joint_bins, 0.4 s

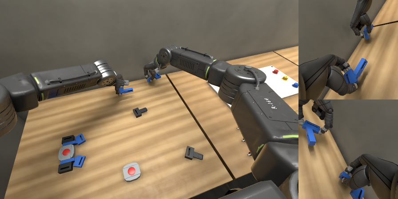R joints 77 32 -85 56 88 -45 -10, 692 -197 853, 0 1 -100, 85 52 0, 3, tips 12 30 104, 19 45 106, 5 46 105, -8 35 47, -18 35 43. L joints 91 9 -111 68 67 -44 53, 642 -33 864, 1 0 -100, -93 37 -1, 33, tips 13 -17 104, 20 -62 105, 5 -62 105, -8 -35 47, -18 -35 43. Torso joints 677. Base. Camera 131 -24 1345, 64 -19 -74, -29 -96 0

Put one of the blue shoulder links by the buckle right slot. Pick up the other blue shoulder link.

132 149 127 162 121 125 154 0 128 128 128 128 128 128 128 128 128 128 128 128 128 128 128 133 142 129 147 147 140 85 56 128 128 128 128 128 128 128 128 128 128 128 128 128 128 128 128 128 128 128
